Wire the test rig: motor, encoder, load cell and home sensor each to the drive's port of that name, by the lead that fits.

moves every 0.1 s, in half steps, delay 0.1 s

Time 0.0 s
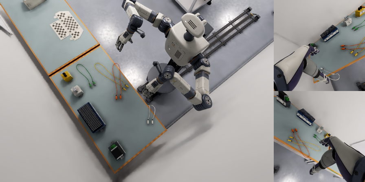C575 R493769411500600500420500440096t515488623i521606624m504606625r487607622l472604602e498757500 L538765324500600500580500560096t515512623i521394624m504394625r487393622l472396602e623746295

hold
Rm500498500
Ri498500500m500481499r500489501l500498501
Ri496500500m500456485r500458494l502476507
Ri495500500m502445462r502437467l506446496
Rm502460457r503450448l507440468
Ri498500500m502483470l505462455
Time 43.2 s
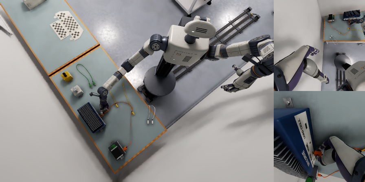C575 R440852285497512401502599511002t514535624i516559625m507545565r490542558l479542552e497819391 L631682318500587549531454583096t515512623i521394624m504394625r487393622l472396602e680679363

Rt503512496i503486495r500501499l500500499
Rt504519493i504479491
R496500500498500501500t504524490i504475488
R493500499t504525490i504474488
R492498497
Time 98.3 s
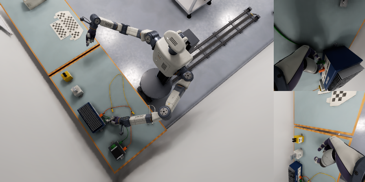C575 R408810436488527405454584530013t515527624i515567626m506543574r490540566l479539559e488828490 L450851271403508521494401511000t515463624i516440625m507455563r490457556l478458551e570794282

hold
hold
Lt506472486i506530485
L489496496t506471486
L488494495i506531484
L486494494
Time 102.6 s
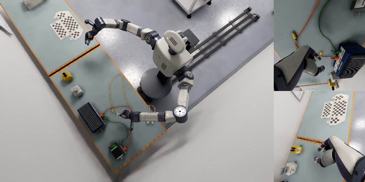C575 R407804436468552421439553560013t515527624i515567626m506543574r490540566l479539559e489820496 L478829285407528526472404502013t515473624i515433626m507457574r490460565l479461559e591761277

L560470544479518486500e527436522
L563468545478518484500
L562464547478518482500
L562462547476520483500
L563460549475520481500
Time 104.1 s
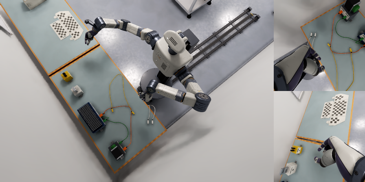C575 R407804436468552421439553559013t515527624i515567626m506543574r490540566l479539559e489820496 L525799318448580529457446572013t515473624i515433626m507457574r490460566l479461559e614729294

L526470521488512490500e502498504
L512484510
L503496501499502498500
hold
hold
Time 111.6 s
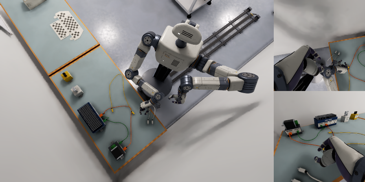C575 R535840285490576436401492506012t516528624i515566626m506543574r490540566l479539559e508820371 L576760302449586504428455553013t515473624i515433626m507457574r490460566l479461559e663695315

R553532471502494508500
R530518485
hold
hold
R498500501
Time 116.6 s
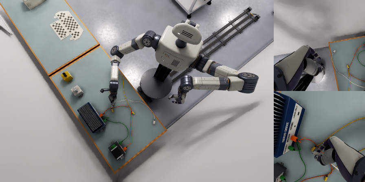C575 R462844307518545413462585536002t517534624i516557625m506544565r490542558l478541553e473812421 L576760302449586504428455553013t515473624i515433626m507457574r490460566l479461559e663695315

R415512536480522474500t500509497i501491497m500500499r500500499l500501499e496492545
R414514534478522475500t501511497i502490497m500500498
R415516527477522476500t501512496i502488496r500501499
R419522516477520476500t501513496i502487495r500501499
R428526503478518479500
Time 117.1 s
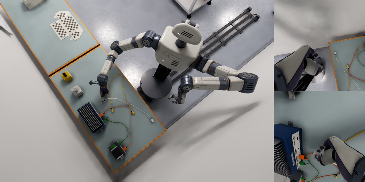C575 R440847316508525403489597524001t516535624i517557626m506545563r490543557l478542551e473811431 L576760302449586504428455553013t515473624i515433626m507457574r490460566l479461559e663695316

R443528488482516482500
R461526480487514487500
R481518485492508493500
Rt502511496i502490496
R500500500t501507498i501494498r500500499
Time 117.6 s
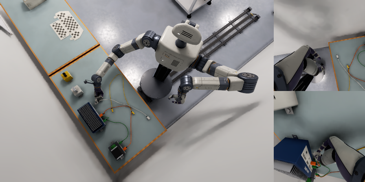C575 R426852313498510400505599510001t516534624i516556625m506545563r490543556l478542551e476816424 L576760302449586504428455553013t515473624i515433626m507457574r490460566l479461559e663695316

Rt501505499i501495499r500499500
Rm500500501r500499501
R493500495499498503500l501499501
R480498488498494505500m500500502
R477496485496492504500
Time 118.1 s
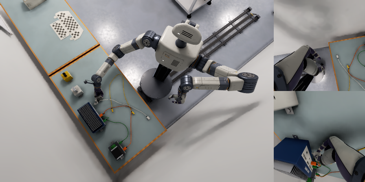C575 R426852313499509400505599509002t516534624i516557626m506545564r490542557l478542552e476816423 L576760302449586504428455553013t515473624i515433626m507457574r490460566l479461559e663695316

R482498487
R488500490
R489500492
R492498493
Ri501493497
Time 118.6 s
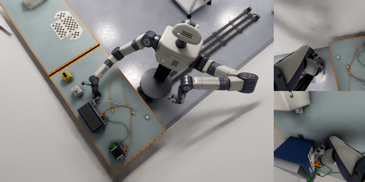C575 R421852310502507400502600507002t516534624i516557626m506545565r490542557l479541552e475815417 L576760302449586504428455553013t515473624i515433626m507457574r490460566l479461559e663695316

Rt502507498i501492497m500500499
R497500499t502509497i501491497r500501499l500501499
Rt502511496i501490496m500500498
Rt503512496i502488496
Rt503513496i503487495r500500499
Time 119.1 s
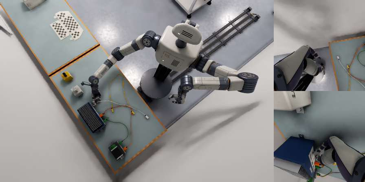C575 R421852310502507400502600507001t516535624i516557625m507545564r490543557l478542551e475814417 L576760302449586504428455553013t515473624i515433626m507457574r490460566l479461559e663695316

Ri502487495
Rt503515495i503484494
Rt504523491i504476489
R496500497t504524490
R494498496t504524490i504474488
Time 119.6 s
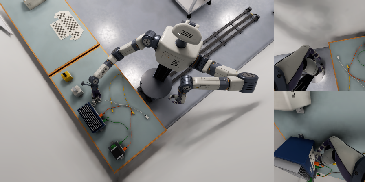C575 R421852310502507400502600507000t516535624i517557625m507545563r490543556l478542551e475814417 L576760302449586504428455553013t515473624i515433626m507457574r490460566l479461559e663695316

R493498495i505475488
R493498495
R492498493
R491498491
hold
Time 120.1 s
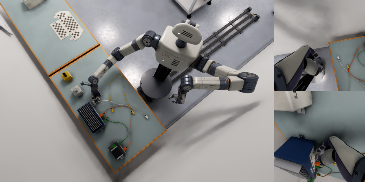C575 R420852309502508400502600508000t515536623i516557625m507545563r490543556l478542551e475814416 L577760302449586504428455553013t515473624i515433626m507457574r490460566l479461559e663695316

R494496492
hold
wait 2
Rt506527488i506471485
Rt507529486i507469483
R491496491
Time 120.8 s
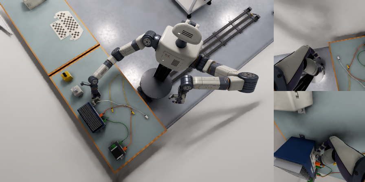C575 R420852309502508400503600508000t515536623i516557625m507545563r490543556l478542551e475814415 L577760303449586503428455553013t515473624i515433626m507457574r490460566l479461559e663695316

R490496489i507468483
R489494488i507469483
R488494486t507529486
R487494487
R486492485
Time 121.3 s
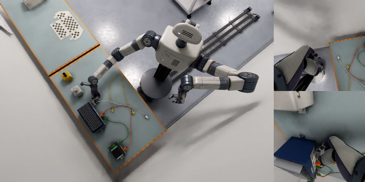C575 R420851309503508400503600508000t515537623i516557625m507545563r490543556l478542551e475814414 L577760303449586503428455553013t515473624i515433626m507457574r490460566l479461559e663695316

R488494486
R487492488
hold
hold
hold
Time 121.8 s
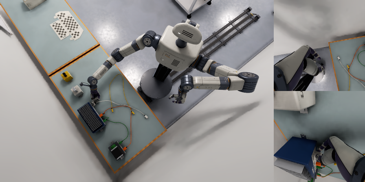C575 R419851308503508400503600508000t515538623i516558626m507545563r490543556l478542551e475813413 L577760303449586503428455553013t515473624i515433626m507457574r490460566l479461559e663695316

R495494494t508523491i506472487
R499498498t507519492i505475489
R503500501t506517494i504478491
R504502504t506515495i504480492
R504502504t505514495i503482493
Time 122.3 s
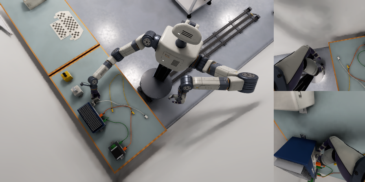C575 R420852308502508400502600508000t516536623i516557626m507545563r490543556l478542551e475814414 L576760302449586504428455553013t515473624i515433626m507457574r490460566l479461559e663695316

R504500504
Rt502514495
Rt502513496i502484494
Ri502485494
hold
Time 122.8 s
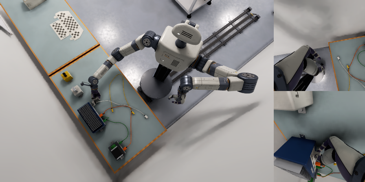C575 R420852309502507400502600507001t518535624i516556626m507545563r490543556l478542551e475814416 L576760302449586504428455553013t515473624i515433626m507457574r490460566l479461559e663695316

hold
R502500504t501507498i501493498
R501500502t499500500i500500501
Rt500498500i500502500
R504500507t501496500i500503499
R509500522t500493500i499507499m500500502r500499502l500499501
R514496538501498502500t498495500i499508499m500500504r500498504l500500503
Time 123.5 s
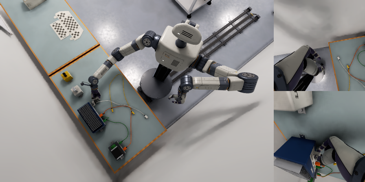C575 R420852309502507400502600507004t518533624i516559626m507545563r490543556l478542551e475814416 L576760302449586504428455553013t515473624i515433626m507457574r490460566l479461559e663695316

R521480550508490507500i499505500m500499504r500499503l500499503
R526464552513480512500t498497500i500504500m500499507r500499506l501498506
R534462550516472514500m500500504e477462561
R546470546517470516500m500501504r500499505l500500503
R556474535516470519500m500500502r500500502l500500502
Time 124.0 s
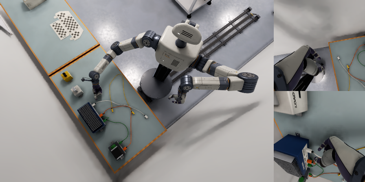C575 R427846321513516402494599515015t516526624i515568625m507544570r490541563l479539557e473810430 L576760302449586504428455553013t515473624i515433626m507457574r490460566l479461559e663695315

R564474520514468520500m500500502r500500502
R567472504514468520500m499500502
R565470492514470520500
R564468481513470522500m500500501
R564468477512470523500m500499501
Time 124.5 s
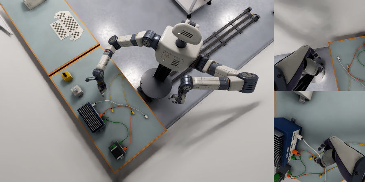C575 R444840326534533412471593524016t516525624i515569625m506544573r490540566l478539559e469803438 L576760302449586504428455553013t515473624i515433626m507457574r490460566l479461559e663695315

R564466472509470522500
R563466470509470522500
R565466469507468523500
R564468468505468524500
R564472468505470524500
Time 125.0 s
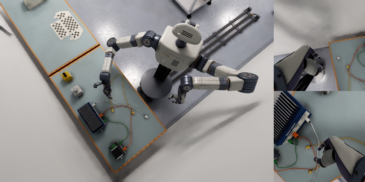C575 R461832319547549427446582520015t516525624i515569625m506543574r490540566l478539559e466801431 L576760302449586504428455553013t515473624i515433626m507457574r490460566l479461559e663695316

R566476467504470525500
R568482466503470523500
R568486466501470524500
R569492468499470525500
R571498467499472525500
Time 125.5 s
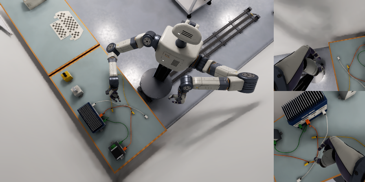C575 R478827311553562442426567505015t516525624i515569625m506543574r490540566l478539559e466802418 L576760302449586504428455553013t515473624i515433626m507457574r490460566l479461559e663695316

R571504467496472524500
R571510467496470524500
R567516469496470524500e513508460
R567520469494470523500
R565524469491470522500
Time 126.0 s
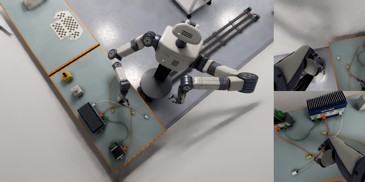C575 R497829303551573455414549482015t516525624i515569625m506543574r490540566l478539559e470806406 L576760302449586504428455553013t515473624i515433626m507457574r490460566l479461559e663695316

R568528470491470522500
R566530471489472523500
R564532472489472523500
R563532473488470521500
R564534472486470521500e519514479
